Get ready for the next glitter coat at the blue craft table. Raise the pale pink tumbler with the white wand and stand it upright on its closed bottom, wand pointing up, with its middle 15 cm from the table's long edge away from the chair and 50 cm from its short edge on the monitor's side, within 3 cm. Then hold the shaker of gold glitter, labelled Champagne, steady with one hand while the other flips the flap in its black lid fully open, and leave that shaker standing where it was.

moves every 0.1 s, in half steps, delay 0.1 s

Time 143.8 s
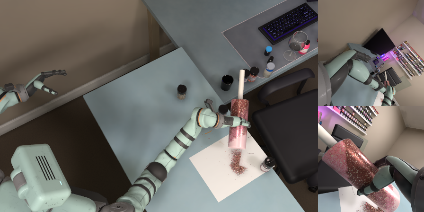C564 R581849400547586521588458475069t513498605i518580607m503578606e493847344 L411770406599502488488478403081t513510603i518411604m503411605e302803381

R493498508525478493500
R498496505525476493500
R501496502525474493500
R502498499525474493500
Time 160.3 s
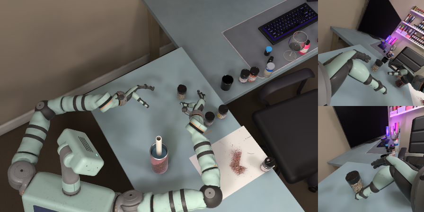C564 R534866439451553570582500557081t513490603i518589604m504589606e545842321 L487852434592531475478487403081t513510603i518411604m503411605e370857420

L497498499502500499500
R496498497
hold
hold
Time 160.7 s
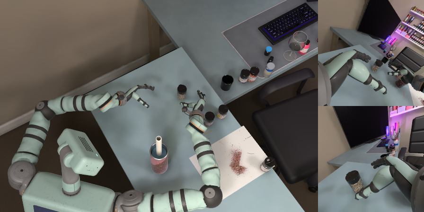C564 R534866439451553569582500557081t513490603i518589604m504589606e545842321 L487852434592531475478488403081t513510603i518411604m503411605e370857420

hold
hold
L498498496
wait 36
Lt504498501i500498499
Lt528480501i501489495m500493499
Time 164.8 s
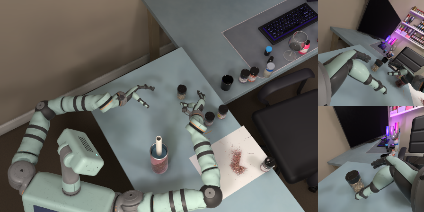C564 R534866439451553569582500557081t513490603i518589604m504589606e545842321 L487852434592531475478488403081t513510603i518411604m503411605e371857420

Lt548454491i502481490m500482495
Lt545432474i504472480m500473490
Lt514425461m500474487
Lt488443467m500479486
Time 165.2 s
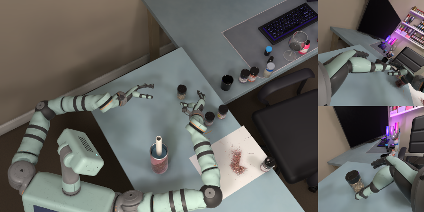C564 R534866439451553569582500557081t513490603i518589604m504589606e545842321 L487852434592531475478488403057t567458589i520389591m503388599e371857420

Lm500489491
Lt490491496i501499499m500497497
Lt496502504i502503503m500521514
Lt492508510i502511509m501567514
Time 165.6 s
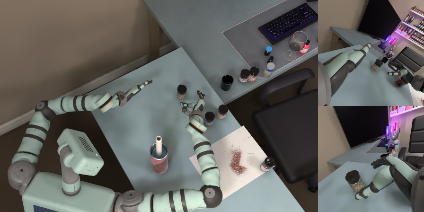C564 R534866439451553569582500557081t513490603i518589604m504589606e545842321 L487852434592531475478488403025t551416564i522383586m503374589e371857420

Lt486513513i502519514m501588480
Lt480515510i502515510m501566451
Lt484511506i501509505
Lt490504501i500508504
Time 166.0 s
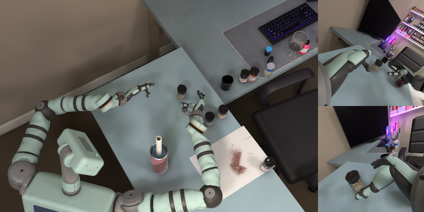C564 R534866439451553569582500557081t513490603i518589604m504589606e545842321 L487852434592531475478488403000t537428578i525399598m504463577e371857420

Lt497502500i499507503m500500493
Lt500502500
hold
R497498499t500507502i500498501m500498500 L498498501
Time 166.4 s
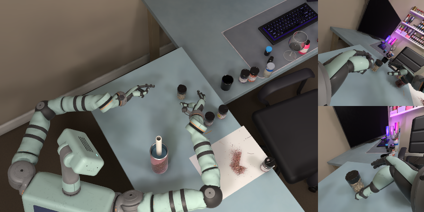C564 R534866439451553569582500557081t513490603i518589604m504589606e545842321 L487852434592531475478488403000t528433579i524408602m504466554e371857420

R491508509t500510501i500492501m500493499 L508502507t499501500
R482518522i500488501m500489500 L520508515
R477526531t500506500i500494500m500490500 L533516524
R474530534t499504500i500496500m500495500 L544522532
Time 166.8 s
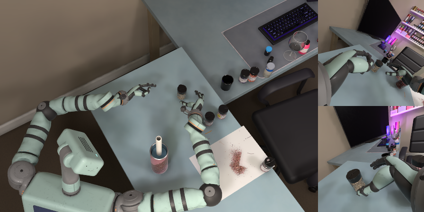C564 R531870443451553569582500558068t513499604i518579605m504581605e545846326 L491854437592531475478488403000t527435579i524408602m504466554e375858419

R475528532t500506501m500499500 L554526539500500500500
R478522528t500501500i500498500m500499500 L557528542
R480516523 L556526540499500498500
R484512517 L554524539
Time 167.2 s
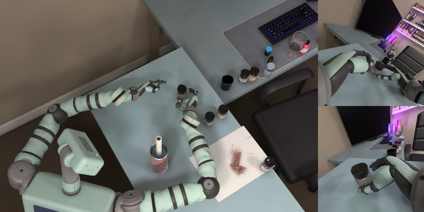C564 R527877450451553569582500558061t513503605i518577605m504577605e544853334 L503861446591531474477487404000t527435579i524408602m504466554e389859414

R489504510 L541520531
L529512524
L518506516
R496496497 L512504507
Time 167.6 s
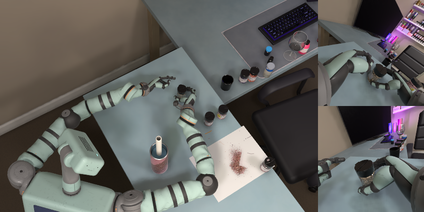C564 R525878452451553569582500557063t513502604i518577605m504577605e544854335 L513866453592530473476486404000t527435579i524408602m504466554e402857407

hold
hold
hold
L495496494
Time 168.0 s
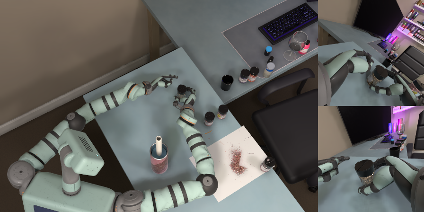C564 R525878452451553569582500557063t513502604i518577605m504577605e544854335 L514867454592530474477487404000t527435579i524408602m504466554e405857405

Rt500503500i500498500m500498500
Rt500506500i500495500m500495500
Ri500495500
Rt500506500i500495500m500495500
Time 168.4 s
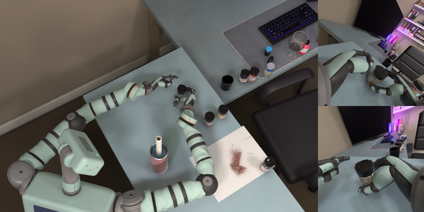C564 R525878452451553569582500557058t513504604i518575605m504575605e544854335 L514867454592530474477487404000t527435579i524408602m504466554e405857405

Rt500505500i500495500m500495500
Rt500505500i500495500m500495500
Rt500505500i500495500m500495500
Ri500495500m500495500
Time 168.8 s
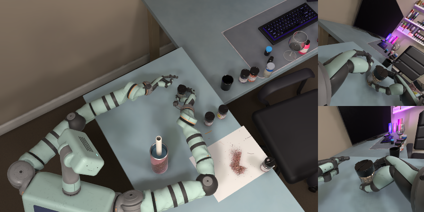C564 R525878452451553569582500557045t513510604i518568605m504568605e544854335 L514867454592530474477487404000t527435579i524408602m504466554e405857405

Rt500504500i500495500m500495500
Rt500502500i500499500m500499500
Rt500510499i500495499m500498499
Rt501518497i500491498m500496498
Rt501520496i500489498m500494498
Rt501520496i500488498m500492498
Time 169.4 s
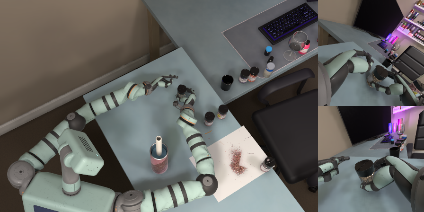C564 R525878452451553569582500557039t513513604i518565605m504565605e544854335 L514867454592530474477487404000t527435579i524408602m504466554e405857405

Ri499487498
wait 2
L499512474
L505526455503500501500
L505522460
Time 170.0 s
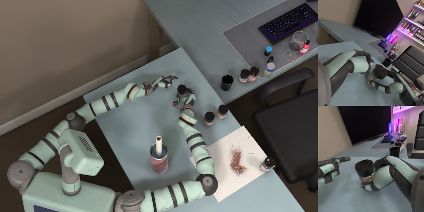C564 R525878452451553569582500557038t513514604i517564605m504565605e544854335 L515869451592530474477487403000t527435579i524408602m504466554e403859406

L504510471
L501502479
L499498483
L497492488
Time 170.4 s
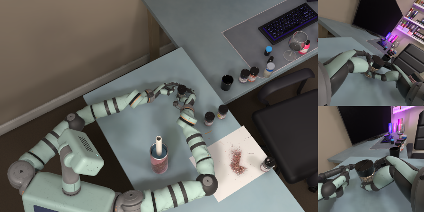C564 R525878452451553569582500557038t513514604i517564605m504565605e544854335 L517872447592531475477488403000t527435579i524408602m504466554e403860406

L496486491
L497484493
L495484494
L497482493i501501500
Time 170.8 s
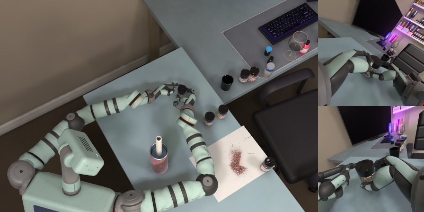C564 R525878452451553569582500557038t513514604i517564605m504565605e544854335 L517870445592531475477488403000t527435579i523407602m504466554e403859406

L497480493
L498480487
L499482485
L502484481
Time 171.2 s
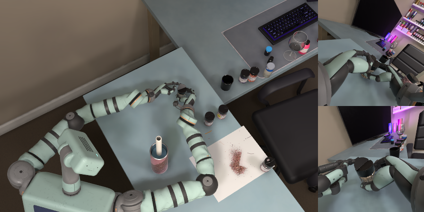C564 R525878452451553569582500557038t513514604i517564605m504565605e544854335 L518867444592531474477488403000t527435579i524408602m504466554e403858406

L503486479
L502490477
L503492479
L501496484
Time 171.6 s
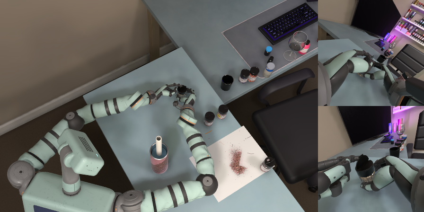C564 R525878452451553569582500557038t513514604i517564605m504565605e544854335 L519864441592531475477488403000t527435579i524408602m504466554e403857406

L498496487
L497496493
L495496498
L491494509
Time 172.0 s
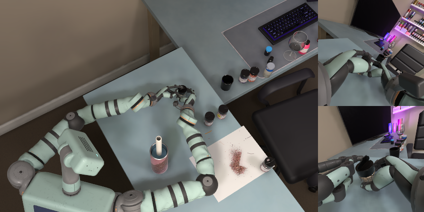C564 R525878452451553569582500557038t513513604i517564605m504565605e544854335 L520864439592531475477488403000t527435579i525407601m504466554e404857406

L486490522i499501501
L480486534
L476486538
L482490524
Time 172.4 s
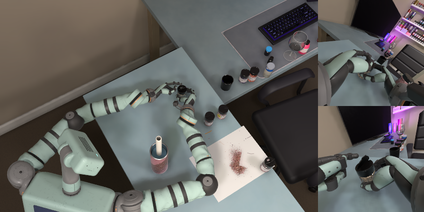C564 R525878452451553569582500557038t513513604i517564605m504565605e544854335 L517863445592531474477488403000t527435579i524408602m504466554e403855406

hold
hold
hold
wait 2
L493496494
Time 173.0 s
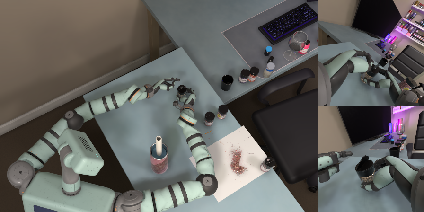C564 R525878452451553569582500557038t513514604i517564605m504565605e544854335 L516862448592531474477488403000t527435579i524408602m504466554e403855406

hold
hold
Ri500488498m500494499
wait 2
Rt500510498i500494499m500497499 L492480502
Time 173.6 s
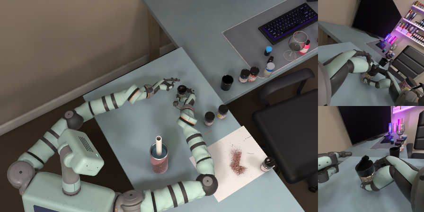C564 R525878452451553569582500557038t513514604i517564605m504565605e544854335 L516862448592531474477488403000t527435579i524408602m504466554e403855407

Rt500499500i499500500m500499500 L486460507
Ri500501500m500501500 L476444505
Rt500499500i500502500m500502500 L467436500
Rt500499500i500502500m500503500 L463430496
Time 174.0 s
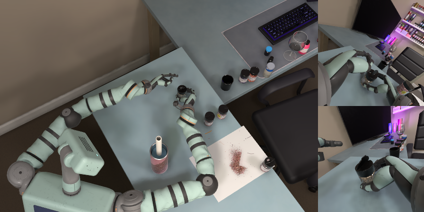C564 R525878452451553569582500557042t513511604i517566605m503566605e544854335 L512851449592531475477488403000t527435579i524408602m504466554e399849409

Rt500498500i500503500m500503500 L463430493
Rt500492500i500508500m500508500 L468438493
R500494496t500487500i500513500m500513500 L473452495
R509484482t500485500i500516500m500516500 L480464494
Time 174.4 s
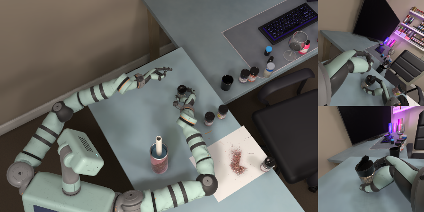C564 R525878452451553569582500558053t513507605i517572605m503572605e544854335 L506840449592531475478488403000t527435579i524408602m504466554e394843412

R520470466t500485499i500513500m500515500 L485474496
R527460454i500508499 L491486495
R532452450i500504499
R532446450
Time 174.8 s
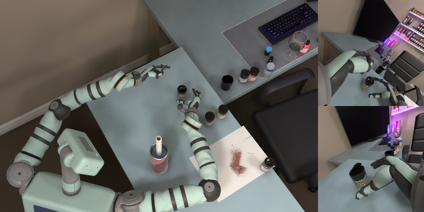C564 R530872444452553570582500557081t512491604i517587605m503589606e545849328 L504836449592531475477488403000t527435579i524408602m504466554e391840413

R529442453
R522450463
R515464475
R505480487
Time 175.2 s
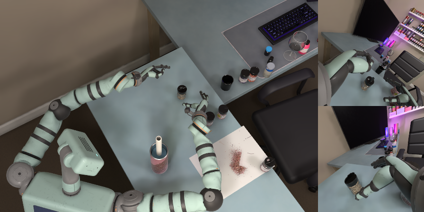C564 R537860435451553570582500557081t512490603i517588604m503590605e545838316 L504836448592531474477488403000t527435579i524408602m504466554e391841413

hold
R497496499 L495496498
hold
hold
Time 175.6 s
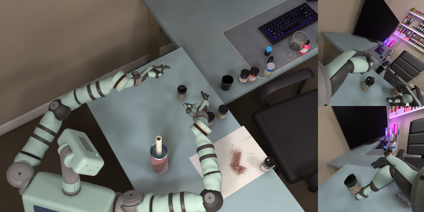C564 R537860435451553569582500557081t512490603i517588604m503590605e545837316 L504836449592531474477488403000t527435579i524408602m504466554e391840413

hold
hold
L497496499
hold
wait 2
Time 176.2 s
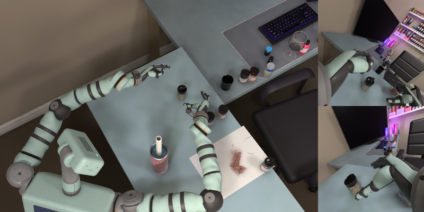C564 R537860435451553569582500557081t512490603i517588604m503590605e545837316 L504836449592531474477488403000t527435579i524408602m504466554e391840413

hold
hold
hold
hold
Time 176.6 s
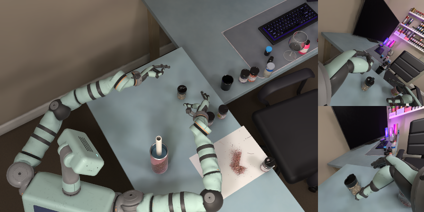C564 R537860435451553569582500557081t512490603i517588604m503590605e545837316 L504835449592531474477488403000t527435579i524408602m504466554e391840413

hold
hold
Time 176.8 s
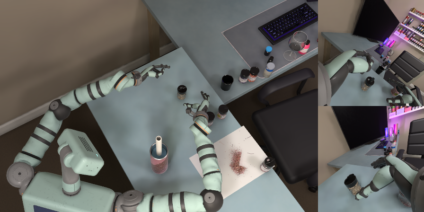C564 R537860435451553569582500557081t512490603i517588604m503590605e545837316 L504836449592531474477488403000t527435579i524408602m504466554e391840413

hold
hold
hold
hold
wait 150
done
